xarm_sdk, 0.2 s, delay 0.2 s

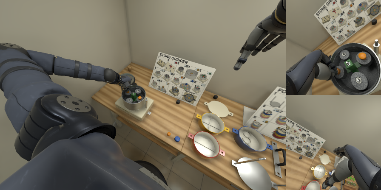R 549 2 517, 0 0 -100, 100 0 0, 96, tips 15 -12 123, 21 106 124, 4 106 125, -13 107 122, -28 104 102. L 415 443 158, 0 0 -100, -99 -14 0, 0, tips 14 -39 125, 17 -49 125, 7 -43 70, -10 -41 62, -21 -40 56. Base. Head 40 52. Camera 108 48 712, 48 40 -78, 64 -77 0
right.set_servo_cartesian([549.3, 2.2, 517.3, 180.0, 0.0, 90.0])
right.set_gripper_position(850)
right.move_thumb(14.9, -12.0, 123.1)
right.move_index(21.1, 105.7, 124.2)
right.move_middle(3.9, 106.2, 125.3)
right.move_ring(-12.6, 106.7, 121.6)
right.move_little(-28.2, 104.4, 102.2)
left.set_servo_cartesian([415.4, 442.6, 158.3, -180.0, -0.1, -82.2])
left.set_gripper_position(0)
left.move_thumb(14.3, -38.7, 124.9)
left.move_index(17.0, -48.9, 124.8)
left.move_middle(6.5, -43.3, 69.8)
left.move_ring(-9.7, -40.6, 61.7)
left.move_little(-21.4, -40.1, 55.9)
base.move(0.0, 0.0, 0.0)
head.move(40.0, 51.6)

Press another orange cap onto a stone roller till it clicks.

right.set_servo_cartesian([549.5, 2.3, 517.1, 180.0, 0.0, 90.0])
right.move_thumb(14.9, -11.9, 123.1)
left.set_servo_cartesian([415.5, 442.8, 158.1, -180.1, -0.1, -82.2])
left.move_thumb(15.1, -43.1, 123.8)
left.move_index(16.9, -48.3, 124.9)
left.move_middle(6.5, -43.3, 70.8)
left.move_ring(-9.7, -40.3, 62.8)
left.move_little(-21.4, -39.9, 57.3)
base.move(-0.1, 0.0, 0.0)
head.move(39.9, 51.6)
